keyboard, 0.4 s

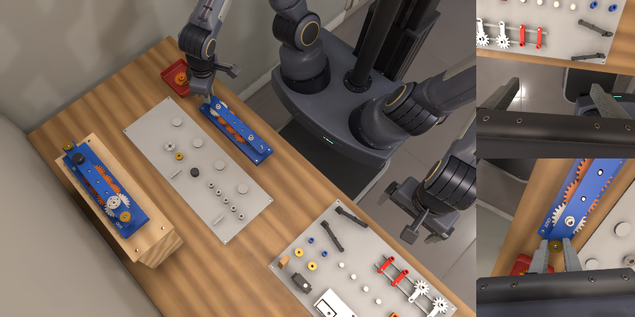R -127 923 609, 0 100 0, -23 0 -97, 21. L 323 821 215, 0 100 0, -70 0 71, 110. Base. Camera 990, -4 91 41, 100 4 0

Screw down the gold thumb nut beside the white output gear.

R> e46 x4
